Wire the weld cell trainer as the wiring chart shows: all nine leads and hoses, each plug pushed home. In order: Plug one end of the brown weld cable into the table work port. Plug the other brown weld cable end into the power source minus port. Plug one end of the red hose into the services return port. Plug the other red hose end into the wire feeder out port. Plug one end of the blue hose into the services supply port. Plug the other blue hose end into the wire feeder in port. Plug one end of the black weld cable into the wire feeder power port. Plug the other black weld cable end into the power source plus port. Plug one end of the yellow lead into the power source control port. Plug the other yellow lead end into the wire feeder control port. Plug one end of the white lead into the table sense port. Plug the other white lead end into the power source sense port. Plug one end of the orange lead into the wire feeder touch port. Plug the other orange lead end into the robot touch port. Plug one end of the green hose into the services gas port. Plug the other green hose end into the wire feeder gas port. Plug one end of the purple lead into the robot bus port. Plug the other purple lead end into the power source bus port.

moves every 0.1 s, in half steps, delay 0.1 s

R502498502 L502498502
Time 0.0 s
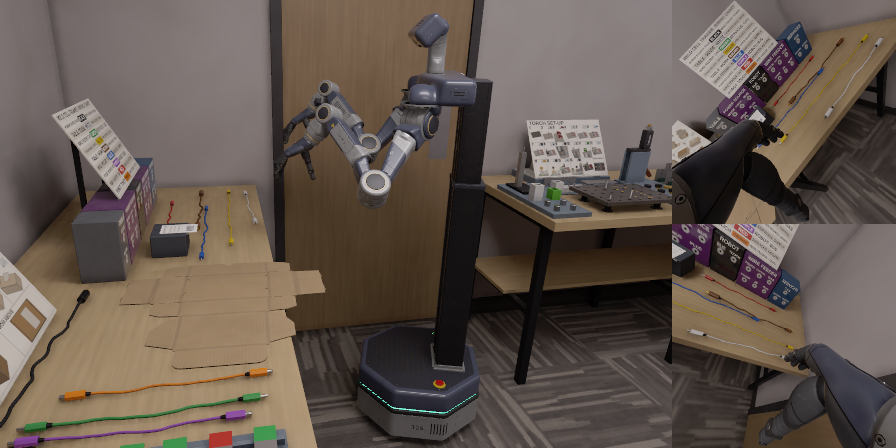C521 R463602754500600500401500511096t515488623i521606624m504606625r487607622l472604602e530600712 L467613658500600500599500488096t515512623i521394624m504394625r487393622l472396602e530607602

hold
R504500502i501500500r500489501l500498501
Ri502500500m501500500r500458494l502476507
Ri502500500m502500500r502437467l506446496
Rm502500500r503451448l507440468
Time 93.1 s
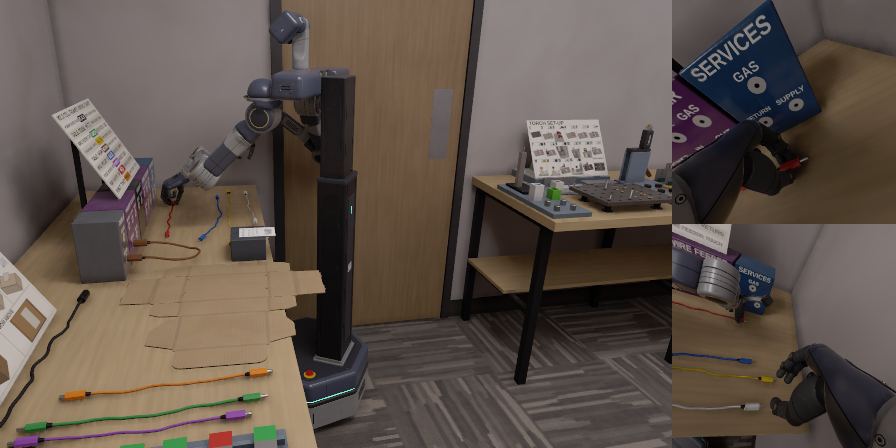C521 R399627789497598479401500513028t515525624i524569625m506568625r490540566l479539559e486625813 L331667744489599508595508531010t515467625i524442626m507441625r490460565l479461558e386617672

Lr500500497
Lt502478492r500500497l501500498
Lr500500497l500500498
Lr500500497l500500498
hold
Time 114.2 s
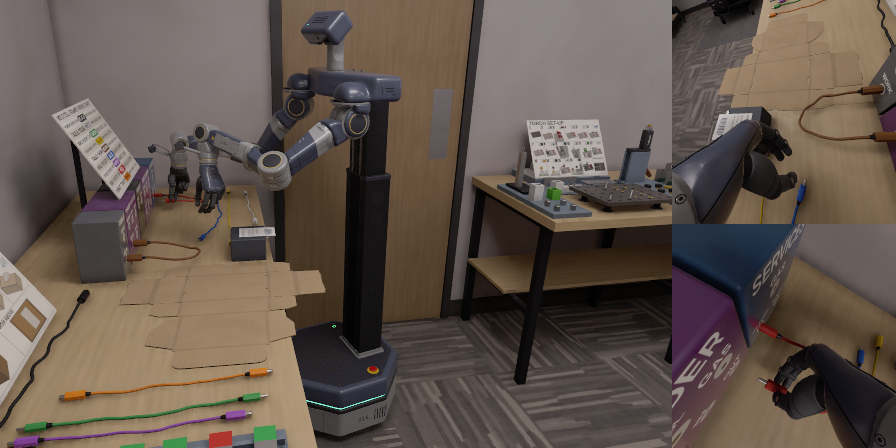C521 R335656723490589455482543589009t515534624i524557625m507559625r490542556l478542551e413619756 L391635636463592512439466572023t515473625i524435625m506434626r490460566l478461559e456597611

R481494497
R497496498501500503500
hold
hold
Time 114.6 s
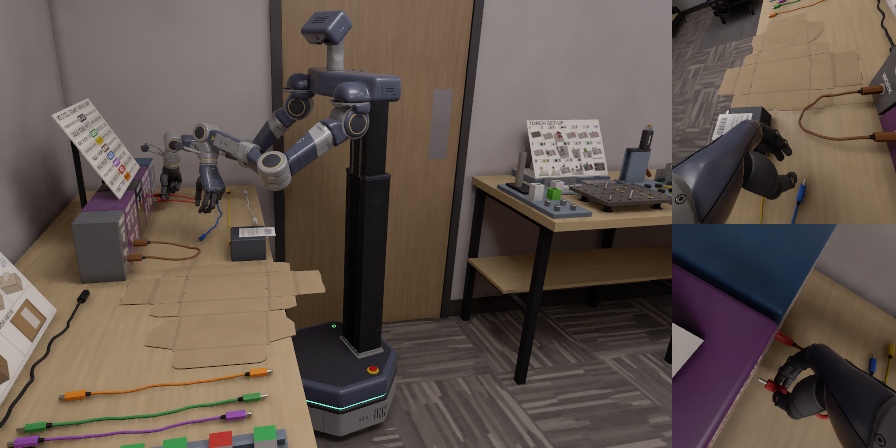C521 R330656721490589455479543588009t515534624i524557625m507559625r490542556l478542551e410616754 L391634636463592512439466572023t515473625i524435625m506434626r490460566l478461559e456597611

R496500499501500498500
R488500499501500496500
R489498498
R492496497
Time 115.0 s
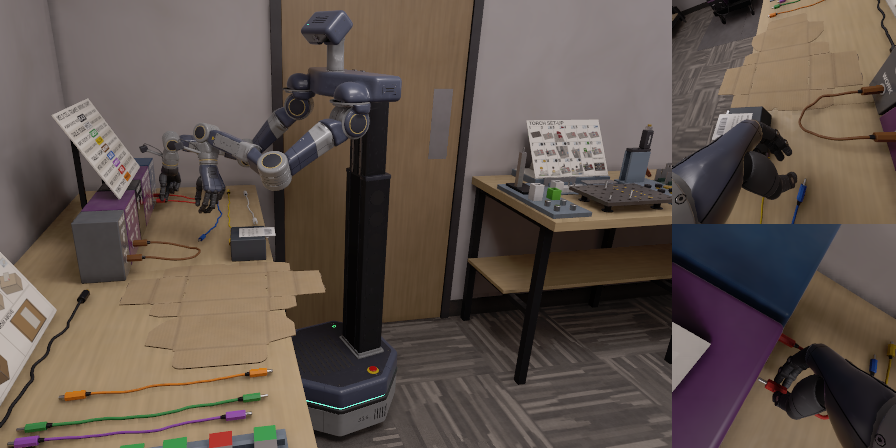C521 R328656721491589455480543588009t515534624i524557625m507559625r490542556l478542551e409614753 L391634636463592512439466572023t515473625i524435625m506434626r490460566l478461559e456597611

R494496498
R496496499
R498498499
Re493492503
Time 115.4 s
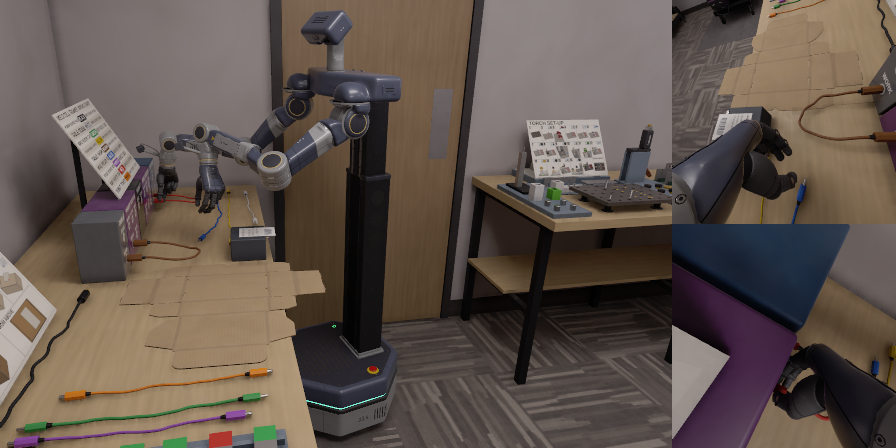C521 R326656721492589455480543588009t515534624i524557625m507559625r490542556l478542551e407613752 L391634636463592512439466572023t515473625i524435625m506434626r490460566l478461559e456597611

hold
hold
hold
R498498496t503523491i498489496m499488493r500501500
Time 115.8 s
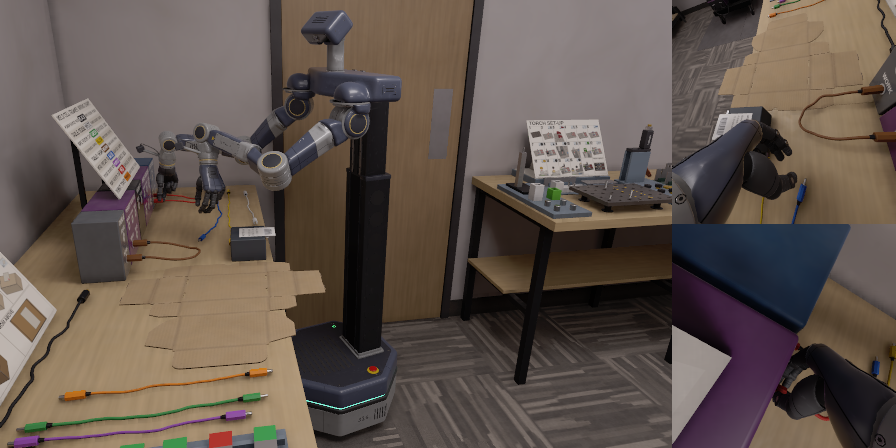C521 R326656721491589455480543588009t515534624i524557625m507559625r490542556l478542551e407612753 L391634636463592512439466572023t515473625i524435625m506434626r490460566l478461559e456597611

R492498494t504530487i497486494m499484491
R490494493
R488494492t504531486i497485494
R490498493m496486493
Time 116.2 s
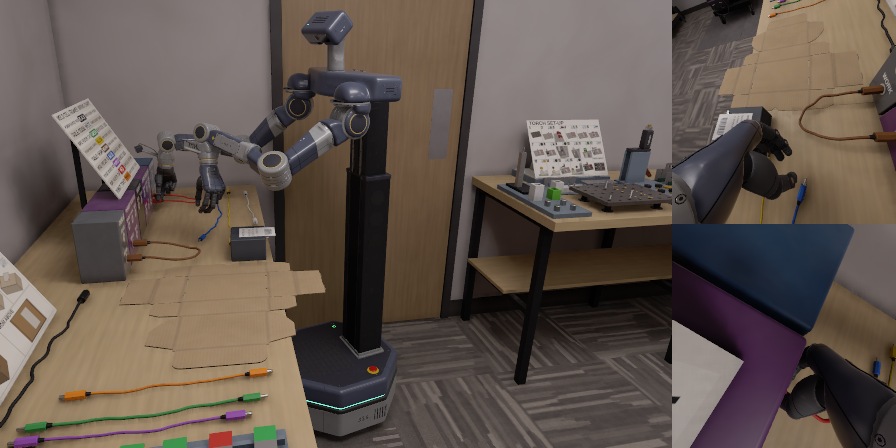C521 R325656720492589455481543588008t515534624i523557625m509557623r490543556l478542551e406611752 L391634636463592512439466572023t515473625i524435625m506434626r490460566l478461559e456597611

R488500492t505532486
R487498491
R486496493
R485496494
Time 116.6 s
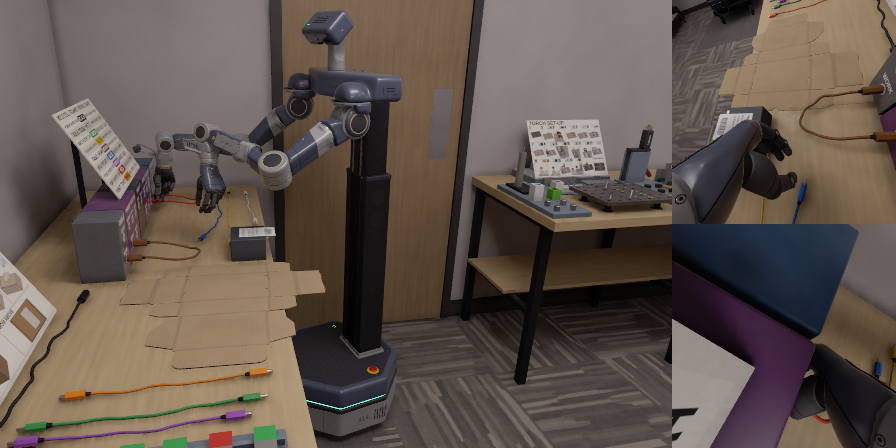C521 R324656720492589455481543588007t512535624i522556625m503557624r490543556l478542551e404609751 L391634636463592512440466572023t515473625i524435625m506434626r490460566l478461559e456597611

R485496494t510532486
hold
R494498491
R493498488
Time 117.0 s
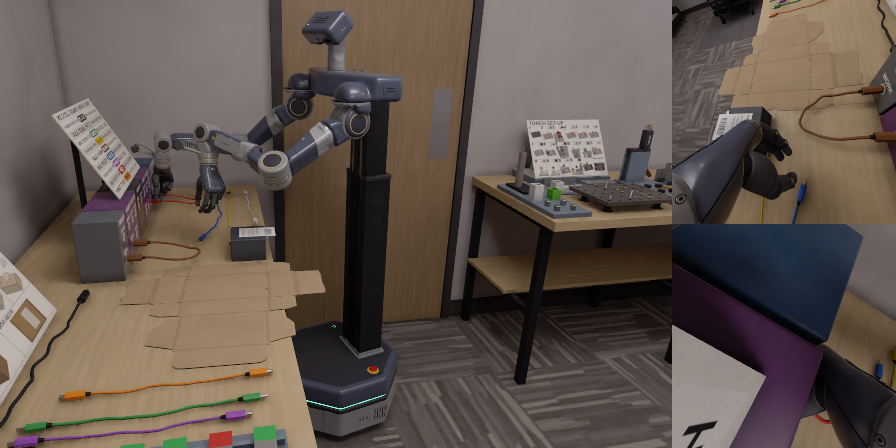C521 R322656720492589455481543588007t511535624i522556625m503557624r490543556l478542551e403608750 L391634636463592512439466572023t515473625i524435625m506434626r490460566l478461559e456597611

R495500489
R500500493
R507500497
hold
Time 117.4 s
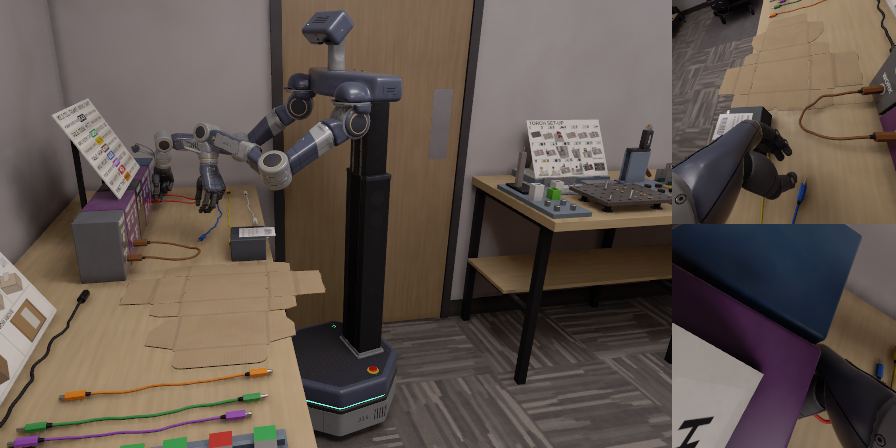C521 R322656720491589455480543588007t512535624i523556625m503557624r490543556l478542551e404608750 L391634636463592512440466572023t515473625i524435625m506434626r490460566l478461559e456597611

hold
R505498496
hold
hold
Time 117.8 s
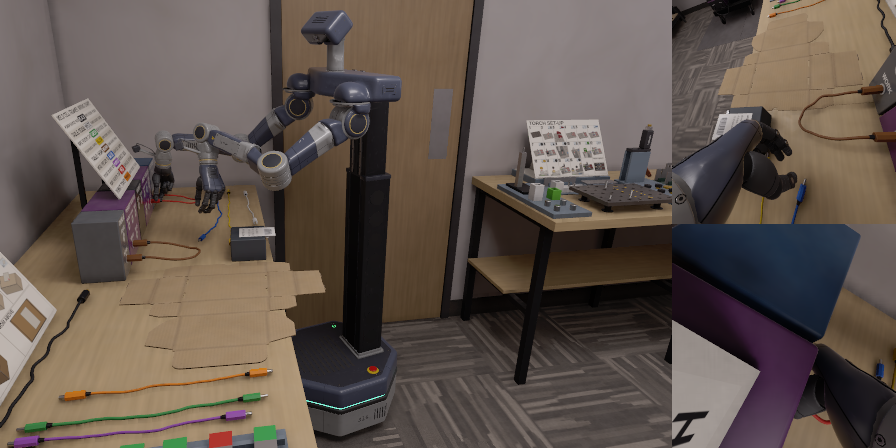C521 R323656720491589455480543588007t513535624i523557625m503557624r490543556l478542551e404609751 L391634636463592512439466572023t515473625i524435625m506434626r490460566l478461559e456597611

R505500496t509531486i498484493
R507500497t507524490i498488495m501489495
Rt502508498i499496499m501496499
Rt499499500i499501500m500501500
Rt499498500i500502500m499502500
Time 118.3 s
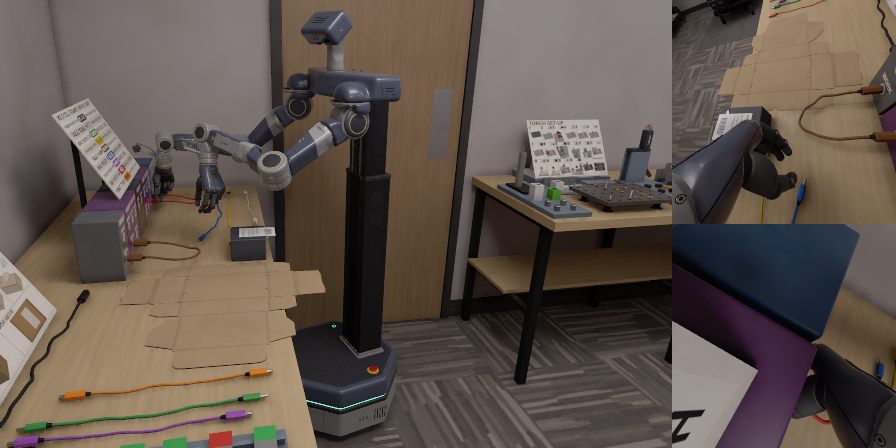C521 R323656720491589455480543588007t514535624i523557625m504557624r490543556l478542551e405610751 L391634636463592512439466572023t515473625i524435625m506434626r490460566l478461559e456597611

Rt500497500i499503500m499503500
Rt500496500i499504500m499504500
Rt501494500i500506500m501508501r500498503l500499504
Rt501496500m503507501r500499503l500499503
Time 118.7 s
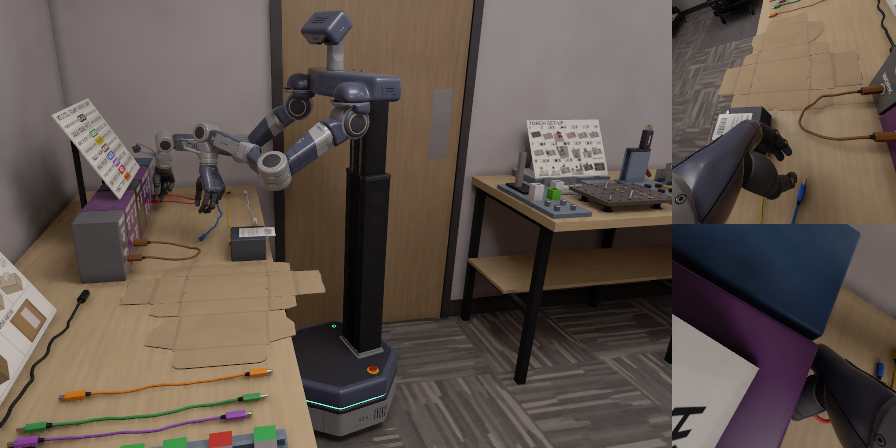C521 R323656720491589455480543588015t513531625i522561625m503561624r490543556l478542551e405610751 L391635636463592512439466572023t515473625i524435625m506434626r490460566l478461559e456597611

Rt501498500i501503500m503503501r500498506l501498505
Rt501500500m502499500r500500504l500500503
Rr500500504l500500503
R503496499r500500502l500500502
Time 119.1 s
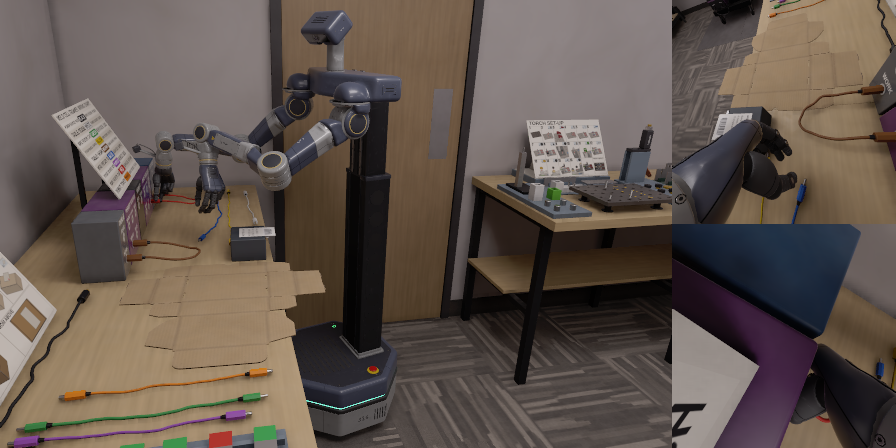C521 R323656720491589455480543588024t514527625i523566625m506567625r490541562l478540556e405610751 L391634636463592512439466572023t515473625i524435625m506434626r490460566l478461559e456597611

R503494502r500500502
R506484506l501500501
R511472512r500500501l501500501
R525458517502498501500r500499501
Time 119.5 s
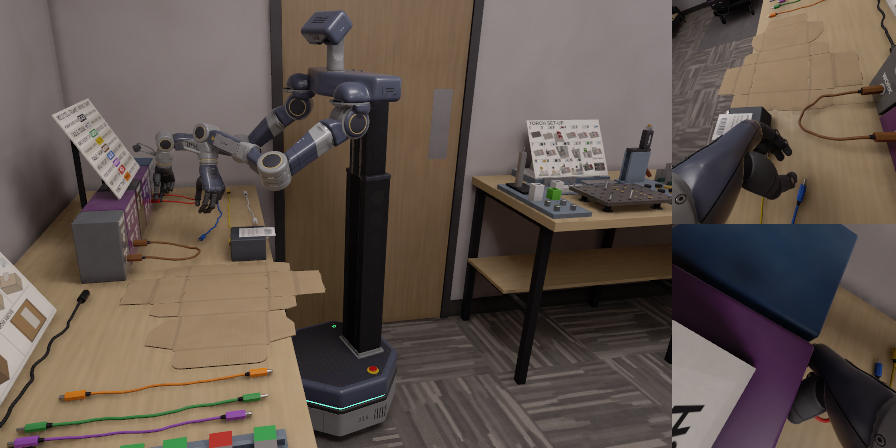C521 R323654720491589455480543588023t515527625i523566625m506566625r490541564l478540558e405610752 L391635636463592512439466572023t515473625i524435625m506434626r490460566l478461559e456597611

R544448517503496502500l500499501
R569438513508494503500r500499501
R586436508509492504500e528524531
R579448505508492506500
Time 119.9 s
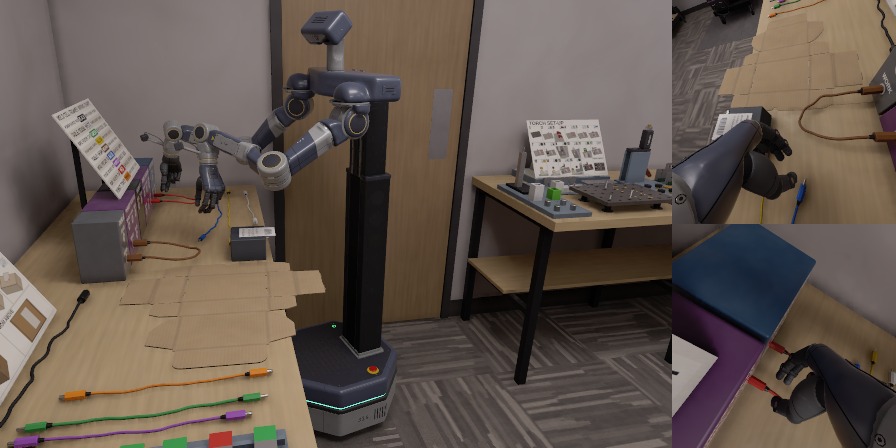C521 R332644724491590457477540589023t515527625i523566625m506566625r490540566l478539559e409614757 L391634636463592512439466572023t515473625i524435625m506434626r490460566l478461559e456597611

R559462501505494503500
R536478500504496501500
R518490498
R508496498501498498500
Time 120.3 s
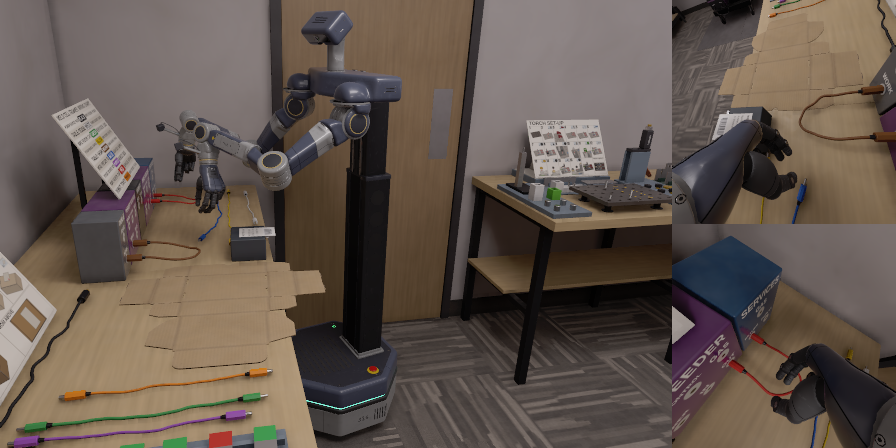C521 R345635725489592461472535590023t515527625i523566625m506566625r490540566l478539559e413617761 L391634636463592512439466572023t515473625i524435625m506434626r490460566l478461559e456597611

hold
R504496501
hold
hold
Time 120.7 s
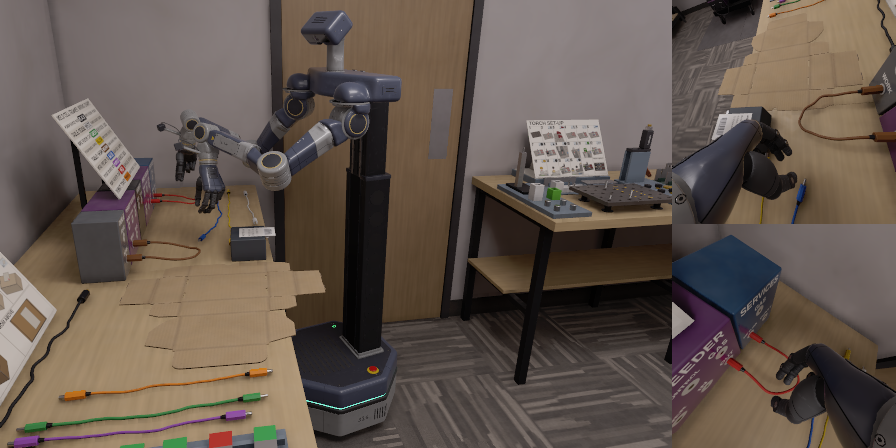C521 R346635725491592462472534590023t515527625i523566625m506566625r490540566l478539559e413617761 L391634636463592512439466572023t515473625i524435625m506434626r490460566l478461559e456597611

hold
R517496492503482502500 L519494486494514494500e504476476
R537494489507462504500i500501500m500501500 L537490470487530487500e513454453
R556490482508442506500 L557486454481542482500e521442440
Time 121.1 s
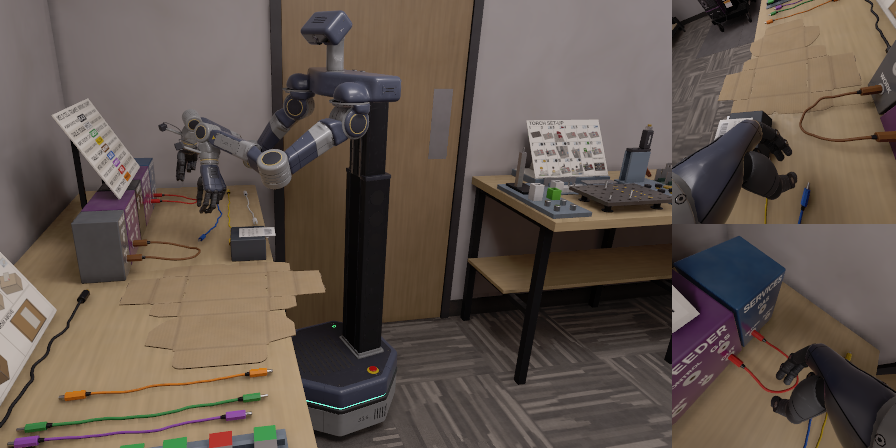C521 R348634724493592462463533587023t515527625i523566625m506566625r490540566l478539559e414618761 L393634634467594511444471577023t515473625i524435625m506434626r490460566l478461559e456595609

R569486477512428508500t500499500 L570484446474552478500e530438438
R577486475512422511500 L575482442470556477500e536430440
R580488474509418511500i500501500m500501500 L573484446470554480500e537414445
R580488474508414513500 L562488455474544485500e535414456
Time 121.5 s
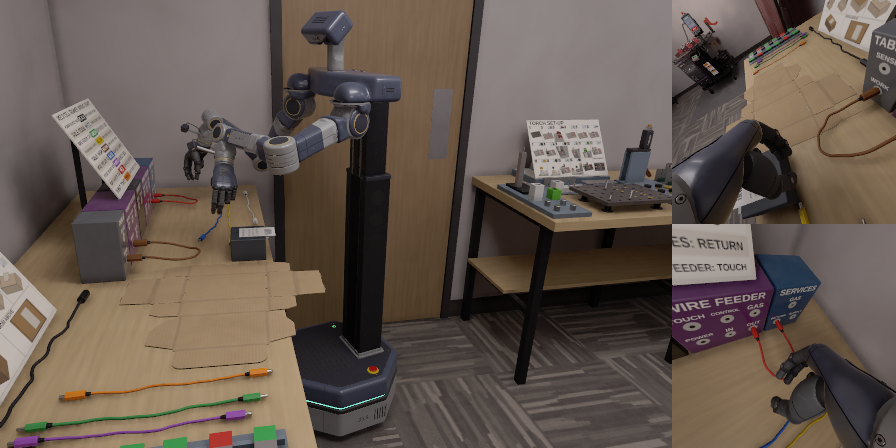C521 R364632720505595470421522557025t515527625i523567625m506567625r490540566l478539559e422622768 L409631622484599501476495597023t515473625i524435625m506434626r490460566l478461559e463581595

R580488474504414515500t500499500i500501500m500501500 L547490466480532491500e525422474
R582488476502414516500e563522525 L527494482489518495500e509452490
R581488477502416516500i500501500m500501500e558520522 Le501484498
R578488478500418514500t501499500e555516515
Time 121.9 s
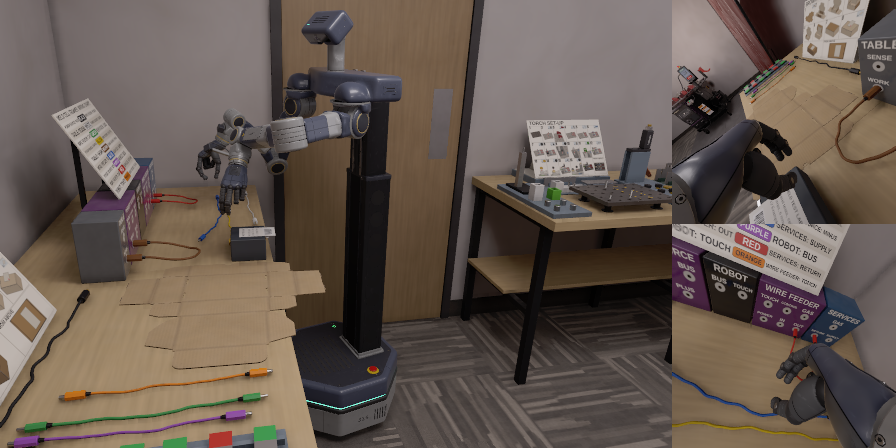C521 R382629714511597479401510496027t514526625i523568625m506568625r490540566l478539559e436628774 L417629615490599492497508600023t515473625i524435625m506434626r490460566l478461559e469565589

R572488479497424512500e554512510
R560490483496438509500e542510506
R545494487496454507500e527506504
R526498494498474503500
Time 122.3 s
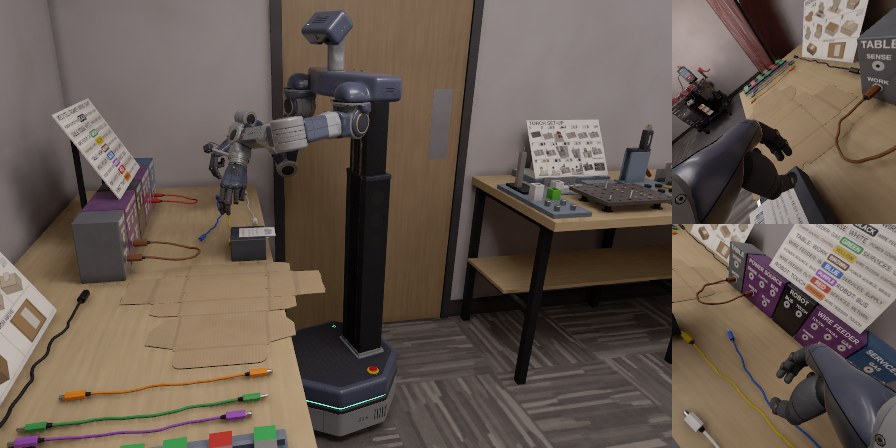C521 R396627710511598483415500447028t515525625i524568625m506569625r490540566l478539559e447631776 L417629615490599492497508600023t515473625i524435625m506434626r490460566l478461559e469565589

hold
hold
R502500501498500499500
R502498501
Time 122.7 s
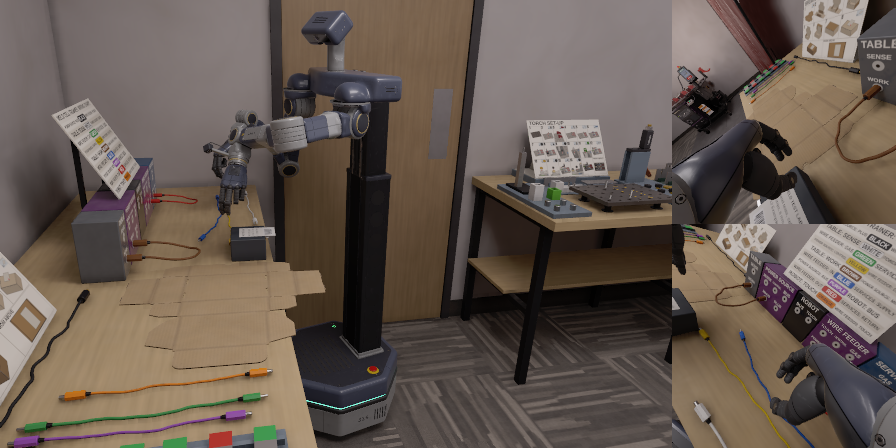C521 R398627709512598483419499441028t515525625i524568625m506569625r490540566l478539559e449631776 L417629615490599492497508600023t515473625i524435625m506434626r490460566l478461559e469565589

hold
hold
B500500496
B501500489
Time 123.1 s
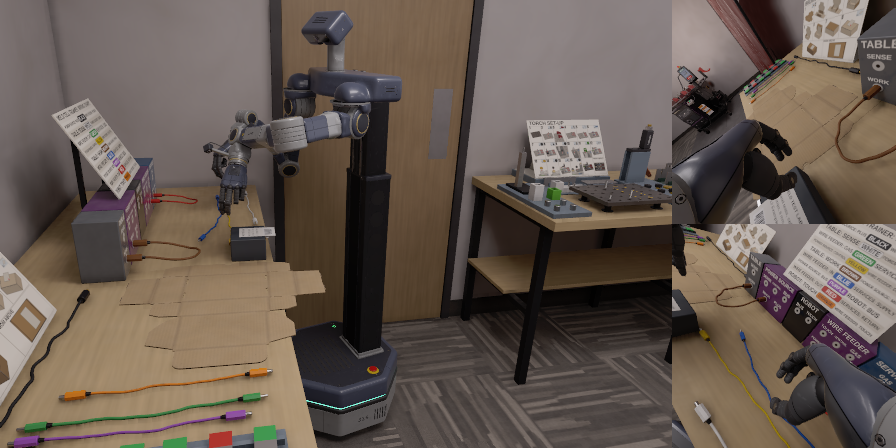C521 R398627709512598483419499441028t515525625i524568625m506569625r490540566l478539559e449631776 L417629615490599492497508600023t515473625i524435625m506434626r490460566l478461559e469565589

R502500501 L502500501 B502501481
B503501473
B504501465
B505502458
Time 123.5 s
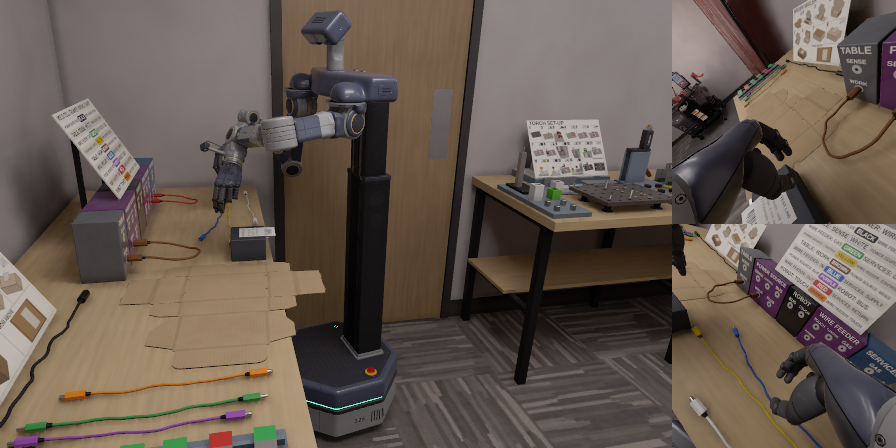C521 R398627716511598482416499446028t515525625i524568625m506569625r490540566l478539559e452631779 L410629621489599493503508600023t515473625i524435625m506434626r490460566l478461559e462565590

B505502451
B505502445
B506502440
B507502435
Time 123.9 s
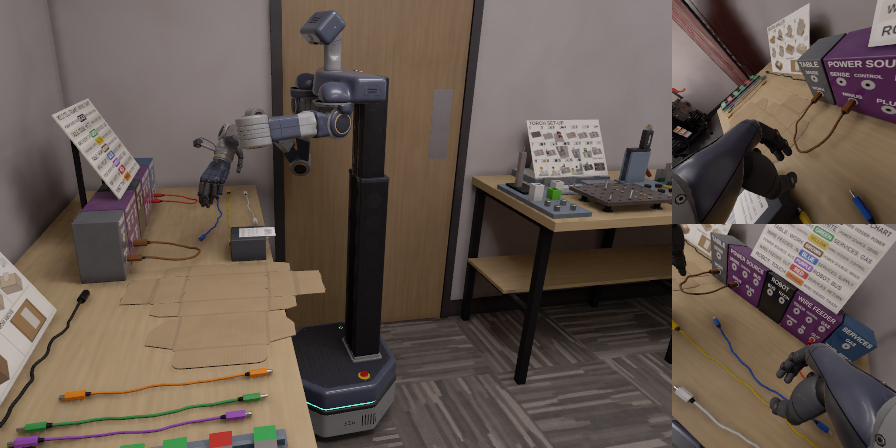C521 R399627731508598481408499460028t515525625i524568625m506569625r490540566l478539559e462631784 L396630635488599494519508598023t515473625i524435625m506434626r490460566l478461559e444565596

B508502430
B508503426
B508503423
B508502421
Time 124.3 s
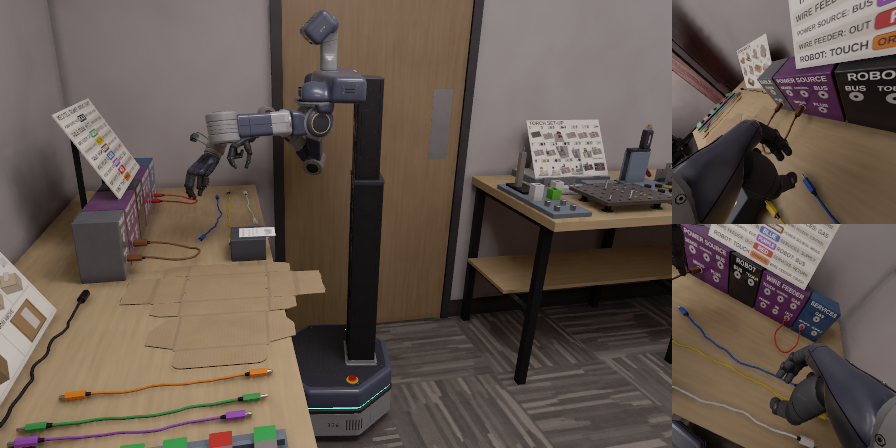C521 R404627752503598479402499481028t515525625i524568625m506569625r490540566l478539559e477631789 L380630658487599497540508591023t515473625i524435625m506434626r490460566l478461559e419565610

B508502419
B508503418
B509503418
B509503419
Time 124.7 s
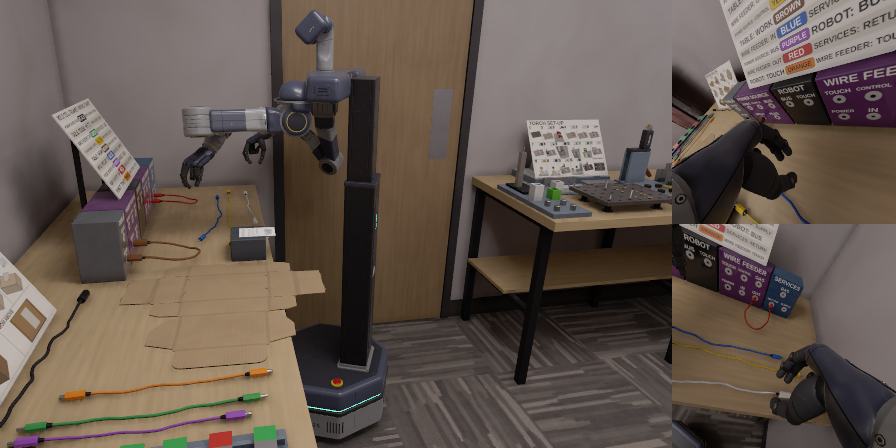C521 R415627773498598479400499506028t515525625i524568625m506569625r490540566l478539559e495631791 L370629689487599500561508579023t515473625i524435625m506434626r490460566l478461559e395565632

B508502421
B508502424
B508502427
B507503430
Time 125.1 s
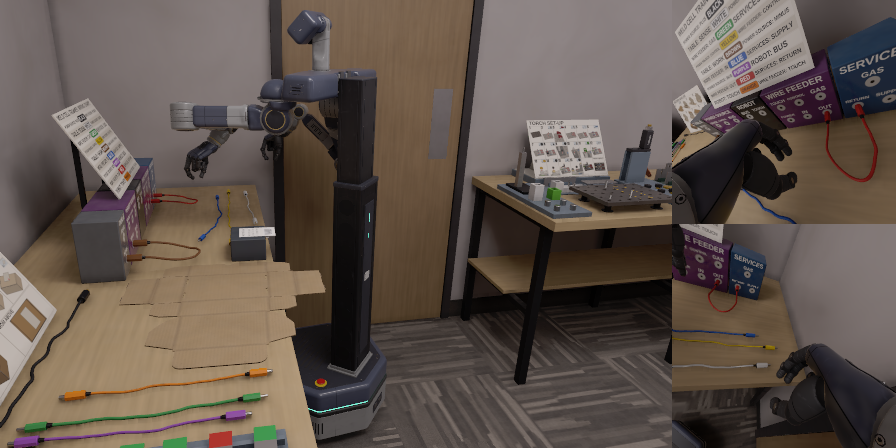C521 R431627790493598480405499530028t515525625i524568625m506569625r490540566l478539559e513631789 L366630719487599503578508562023t515473625i524435625m506434626r490460566l478461559e377565658

B506502435
B506502440
B506502446
B505502452
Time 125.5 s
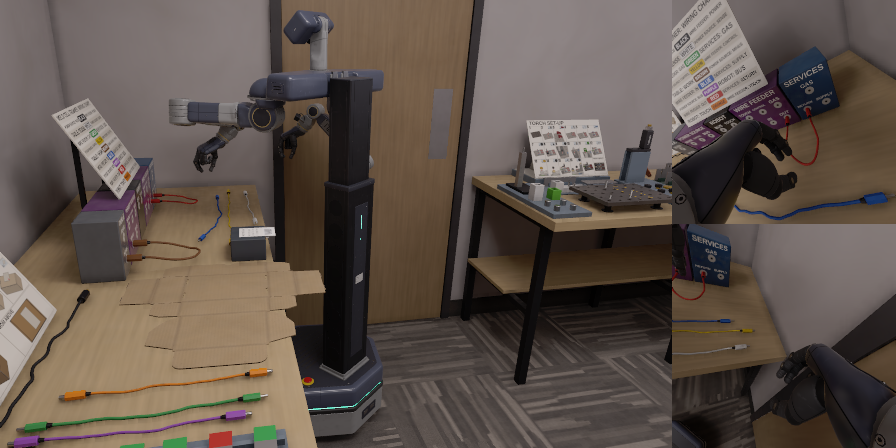C521 R446627801489598482412499548028t515525625i524568625m506569625r490540566l478539559e527631784 L369629744488599506589508545023t515473625i524435625m506434626r490460566l478461559e368565683

B504501459
B503501467
B503501474
B502501482
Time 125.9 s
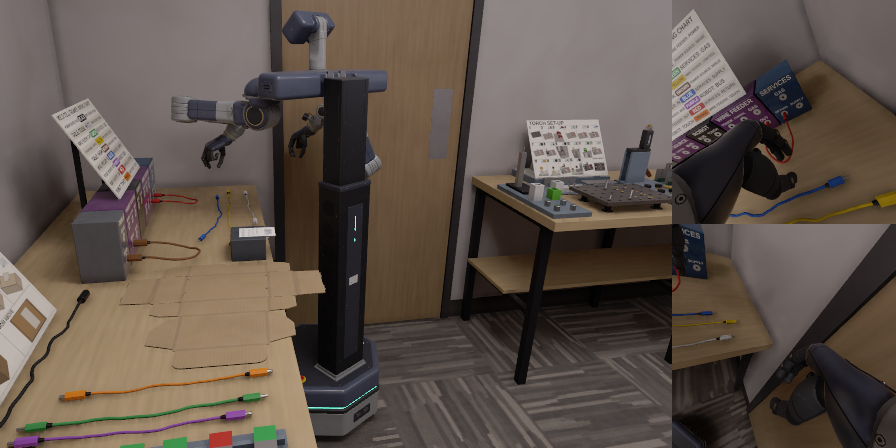C521 R457627806487598483418499558028t515525625i524568625m506569625r490540566l478539559e536631779 L373630759489599507593508535023t515473625i524435625m506434626r490460566l478461559e365565699

B501501490
hold
hold
L502518499e502494506
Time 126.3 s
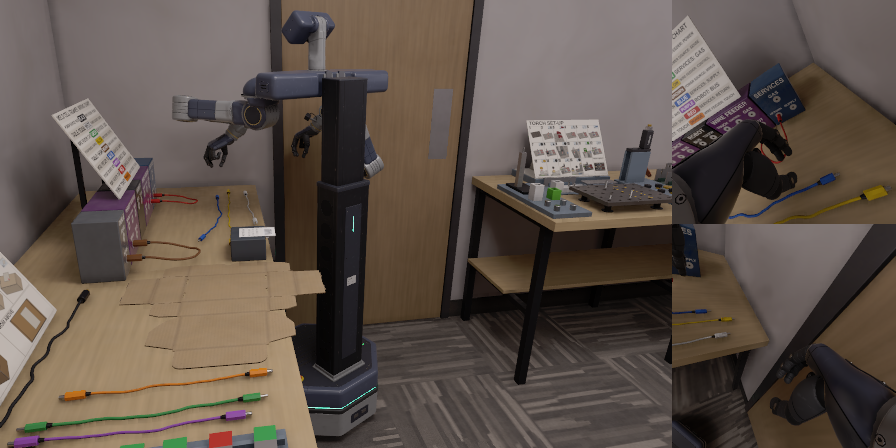C521 R459627807487598484420499560028t515525625i524568625m506569625r490540566l478539559e538631777 L374630762489599507594508532023t515473625i524435625m506434626r490460566l478461559e364565704

L503538500e504492515
L501556502e505510516
L500568503500502500500e506532513
L500574500e506542511
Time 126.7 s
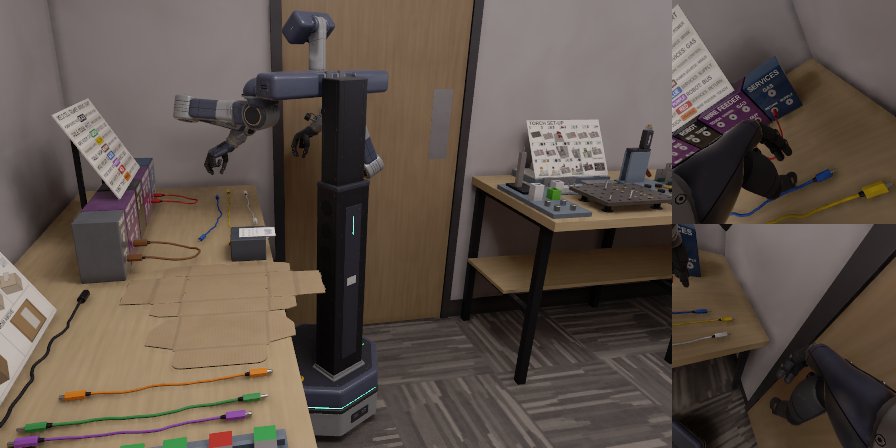C521 R459627807487598484420499560028t515525625i524568625m506569625r490540566l478539559e538631777 L374639762489599507594508532023t515473625i524435625m506434626r490460566l478461559e365565706

L500570500
L502556499
L502540499e504536499
L502522499e503526497
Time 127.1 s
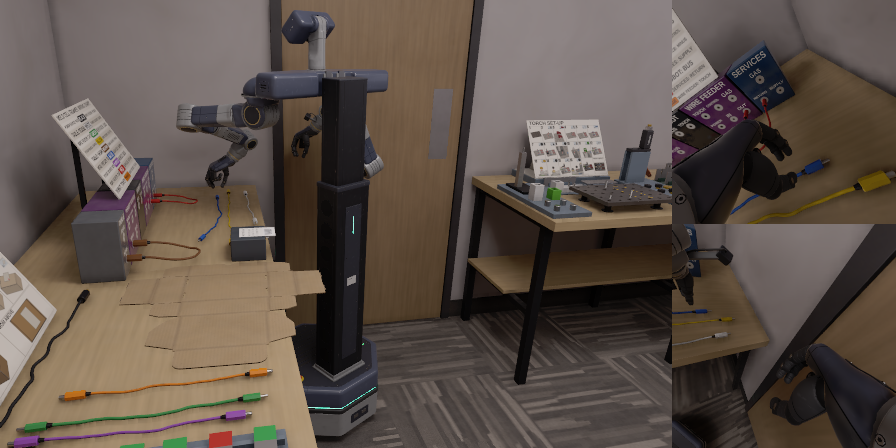C521 R459627807487598484420499560028t515525625i524568625m506569625r490540566l478539559e538631777 L374653762489599507595508531023t515473625i524435625m506434626r490460566l478461559e366574708

L502510499e503508503
Le500502500
L502500499
L500500497
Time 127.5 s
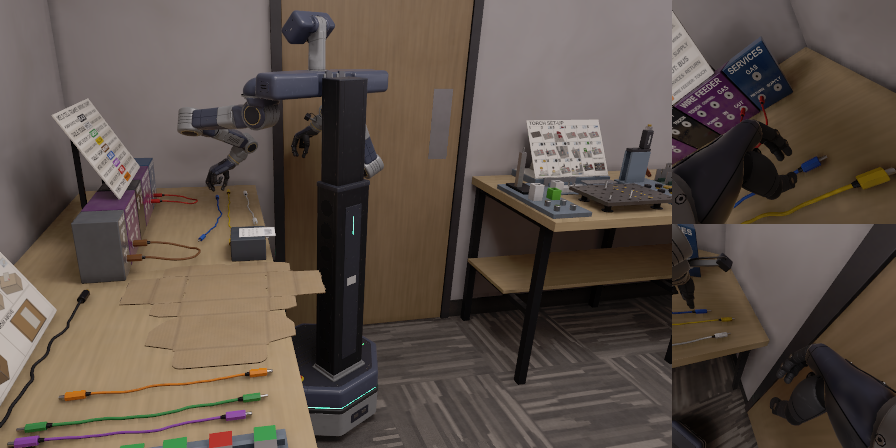C521 R459627807487598484420499560028t515525625i524568625m506569625r490540566l478539559e538631777 L374656763489599507595508531023t515473625i524435625m506434626r490460566l478461559e367577708

hold
hold
hold
L498506507
L494516518501498502500
